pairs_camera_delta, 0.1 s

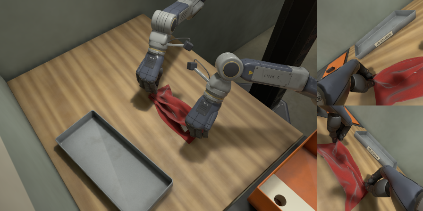R -16 -57 915, 4 60 80, -48 71 -52, 0, tips 16 45 124, 23 51 126, 8 47 125, -12 47 122, -28 49 109. L 116 78 814, 5 59 81, 65 -63 42, 0, tips 15 -42 125, 22 -52 126, 3 -48 125, -12 -47 122, -27 -49 109. Base. Camera 1574, -5 -58 -81

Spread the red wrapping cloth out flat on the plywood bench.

R: position x=+0 y=-4 z=-4 rotation rx=+0.0 ry=+0.0 rz=-0.1 thumb thumb_x=-1 thumb_y=-2 thumb_z=+0 index index_x=-2 index_y=+0 index_z=-1 middle middle_x=-4 middle_y=+3 middle_z=+0 ring ring_x=+0 ring_y=+4 ring_z=+0 little little_x=+0 little_y=+4 little_z=+0 | L: position x=+1 y=-4 z=-4 rotation rx=+0.0 ry=+0.0 rz=+0.0 thumb thumb_x=+4 thumb_y=-35 thumb_z=-18 index index_x=-4 index_y=+23 index_z=-10 middle middle_x=+2 middle_y=+9 middle_z=-5 ring ring_x=+0 ring_y=-1 ring_z=+0 little little_x=+0 little_y=+0 little_z=+0 | base forward=+0 left=+0 turn_left=+0.0
